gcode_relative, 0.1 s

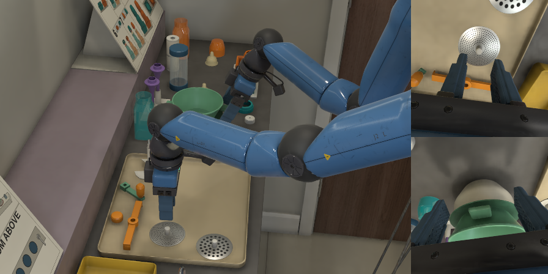R 450 -507 87, 42 -1 -91, 3 100 0, 94. L 563 -113 82, 0 0 -100, 0 100 0, 36. Base. Camera 437 965 1034, 4 -82 -58, -100 -6 3

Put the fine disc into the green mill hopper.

T1 G91 G1 X-2.9 Y-0.2 Z4.7
